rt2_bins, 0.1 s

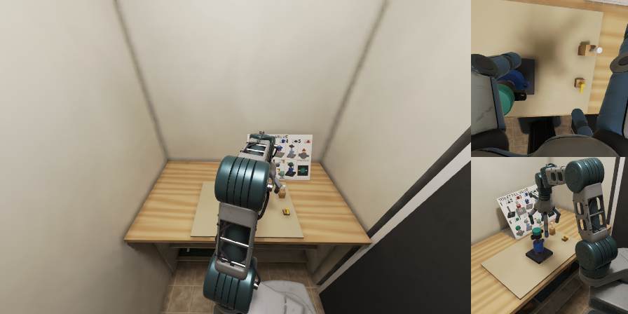R 529 -86 198, 18 -16 -97, -79 -61 -4, 118, tips 0 -68 158, 124 0 138, 0 69 158, -124 0 138. Base. Camera 26 148 755, 79 -15 -60, -18 -98 0

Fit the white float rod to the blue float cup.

0 129 113 123 112 122 143 98 128 131 128 128 128 128 128 126 128 128 128 128 128 128 128
